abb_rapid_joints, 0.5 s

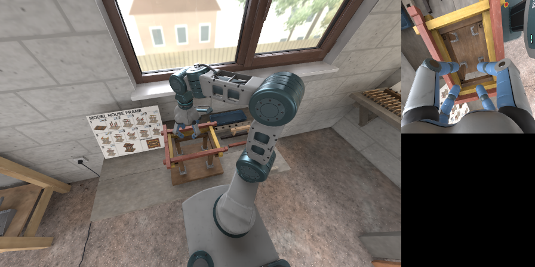R joints 42 -82 1 106 -1 73 -77, 431 99 322, 0 1 -100, -47 89 1, 61, tips 0 -40 157, 40 0 157, 0 40 157, -40 0 157. Torso joints 580. Base. Head -14 52. Camera 13 144 826, 60 -15 -78, -25 -97 0
MoveAbsJ [41.9,-81.6,0.8,106.4,-1.3,72.7,-76.8], vmax, fine, tool0;
g_MoveTo 60.6;
Set_thumb [0.0,-39.8,157.1];
Set_index [39.8,0.0,157.3];
Set_middle [0.0,39.8,157.3];
Set_ring [-39.7,0.0,157.1];
Set_torso [580.5];
Set_base [0.0,0.0,0.0];
Set_head [-14.4,51.7];

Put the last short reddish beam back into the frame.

MoveAbsJ [52.8,-74.3,-3.8,111.4,-0.9,72.4,-75.2], vmax, fine, tool0;
Set_thumb [0.0,-39.5,157.1];
Set_index [39.7,0.0,157.4];
Set_middle [0.0,40.7,157.1];
Set_ring [-40.5,0.0,157.0];
Set_head [-14.5,51.6];
